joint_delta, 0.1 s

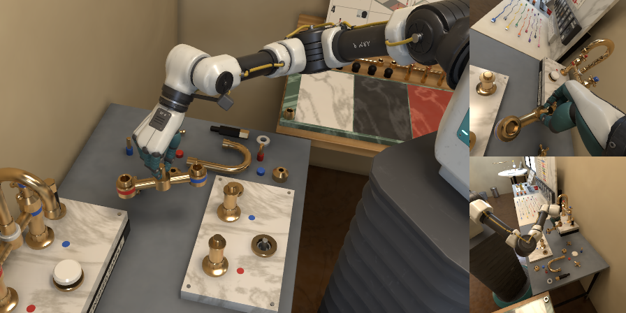R joints 0 55 111 64 -65 -13, 438 -386 194, 0 0 -100, 87 49 0, 4, tips 15 33 124, 16 59 125, 6 45 62, -10 43 56, -22 42 50. Torso joints 449. Base. Camera 701 304 938, -39 -62 -69, -88 46 8

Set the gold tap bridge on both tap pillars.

R521490497554461409496t502519493i503481493m500500500r500500500l500500500 B500500500
